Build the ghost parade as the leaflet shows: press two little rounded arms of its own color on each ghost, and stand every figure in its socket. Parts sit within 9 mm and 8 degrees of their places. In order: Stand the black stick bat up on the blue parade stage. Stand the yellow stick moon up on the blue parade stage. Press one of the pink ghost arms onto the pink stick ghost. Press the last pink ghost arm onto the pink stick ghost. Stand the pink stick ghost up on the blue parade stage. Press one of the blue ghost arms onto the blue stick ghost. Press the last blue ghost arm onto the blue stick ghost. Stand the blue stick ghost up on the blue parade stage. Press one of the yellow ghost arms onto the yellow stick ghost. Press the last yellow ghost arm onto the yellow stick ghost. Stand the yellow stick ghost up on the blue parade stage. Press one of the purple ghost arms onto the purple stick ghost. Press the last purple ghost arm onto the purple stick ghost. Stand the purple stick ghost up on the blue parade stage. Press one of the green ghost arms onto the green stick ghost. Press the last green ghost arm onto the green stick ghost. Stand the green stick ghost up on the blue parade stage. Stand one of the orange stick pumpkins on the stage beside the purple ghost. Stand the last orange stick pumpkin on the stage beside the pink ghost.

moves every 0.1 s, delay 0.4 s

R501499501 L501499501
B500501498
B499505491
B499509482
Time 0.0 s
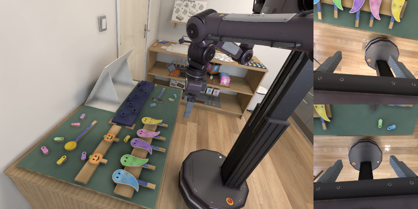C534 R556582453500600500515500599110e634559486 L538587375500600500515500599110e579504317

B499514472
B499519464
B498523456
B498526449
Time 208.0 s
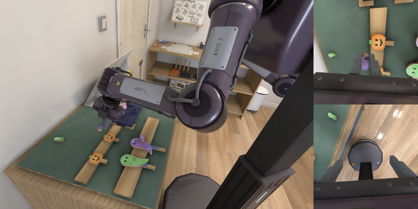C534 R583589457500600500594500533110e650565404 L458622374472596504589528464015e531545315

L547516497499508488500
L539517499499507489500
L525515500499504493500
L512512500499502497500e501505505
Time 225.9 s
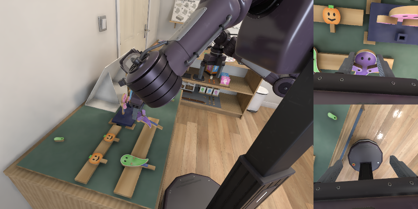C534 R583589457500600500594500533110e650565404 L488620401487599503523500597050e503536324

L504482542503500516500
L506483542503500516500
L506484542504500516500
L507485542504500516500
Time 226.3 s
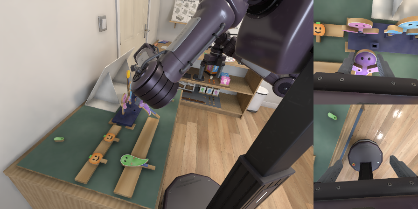C534 R583589457500600500594500533110e650565404 L488612420464593509523500597050e504545335

L507486542504500517500e485494555
L508487543504500517500e492494558
L508487543503501516500e497492556
L510487542503501516500e500489555
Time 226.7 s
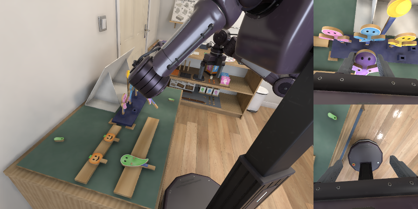C534 R583589457500600500594500533110e650565404 L491605439442581514523500597050e499546351

L511489542504500517500e505486557
L511492542504500517500e512485558
L511493542503501516500e519486556
L508493541503501516500e526487552
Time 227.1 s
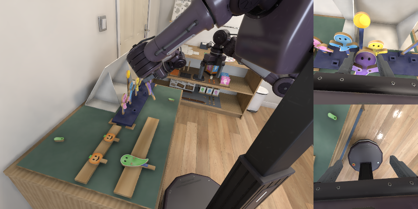C534 R583589458500600500594500533110e650565404 L494599458424563518523499597050e495543376

L495495536503500514500e524486543
L481497529503500511500e517486531
L472502518502501507500e509489519
L471506509501501504500e504493510
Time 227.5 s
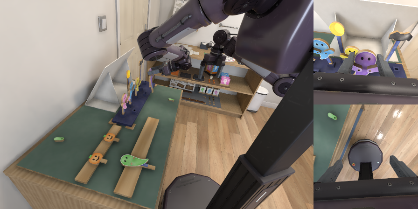C534 R583589457500600500594500533110e650565404 L499596477411540521523499597050e501537400

L479507503
L488506500
hold
L500500499
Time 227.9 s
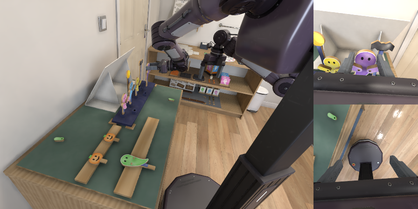C534 R584589458500600500594500533110e650565404 L493594491405522522523498597050e510532414

hold
hold
hold
hold
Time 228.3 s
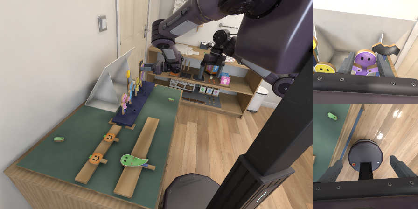C534 R583589457500600500594500533110e650565404 L486597492405521523523498597050e510531415

L501500498
L502500497
hold
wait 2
L500500499499500501500
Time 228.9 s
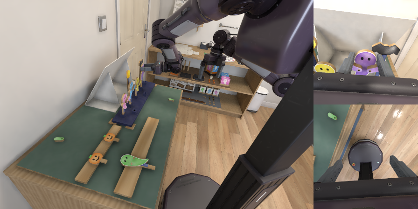C534 R583589457500600500594500533110e650565404 L486597492405521523523498597050e510531415

L500501499
L501502499
L501503499
L501503498
L501503498
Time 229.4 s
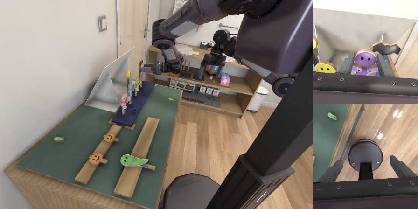C534 R583589457500600500594500533110e650565404 L486598492405520523523499597050e510531415

L501503499
L501503499
L501503499
L501503498
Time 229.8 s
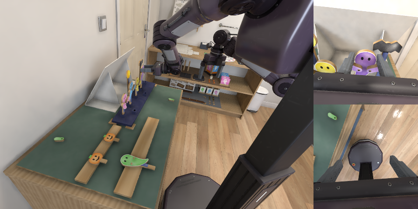C534 R583589457500600500594500533110e650565404 L486600492405520523523499597050e511532415

L500503498
L500503498
L500503498
L501503498
